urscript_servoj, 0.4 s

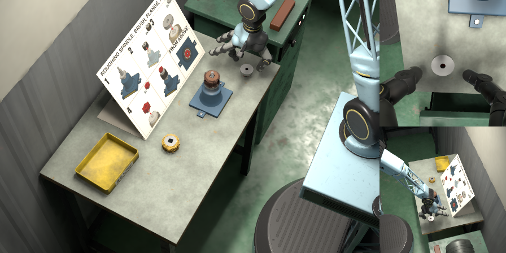R joints 35 25 12 129 -12 26 -10, 505 -202 75, 0 0 -100, 100 -5 0, 65, tips 0 -45 175, 30 121 160, 0 43 178, -30 124 157. Torso joints 471. Camera 135 1018 1656, 23 -48 -85, -90 -43 0
servoj([0.6087, 0.4368, 0.2098, 2.2587, -0.2050, 0.4597, -0.1794])
rq_move(146)
set_thumb([0.000, -0.045, 0.175])
set_index([0.030, 0.121, 0.160])
set_middle([0.000, 0.043, 0.178])
set_ring([-0.030, 0.124, 0.157])
set_torso([0.471])

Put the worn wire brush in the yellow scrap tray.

servoj([0.6131, 0.4283, 0.2146, 2.2559, -0.1995, 0.4737, -0.1851])
rq_move(142)
set_thumb([0.000, -0.046, 0.175])
set_index([0.030, 0.125, 0.156])
set_middle([0.000, 0.045, 0.178])
set_ring([-0.030, 0.125, 0.157])
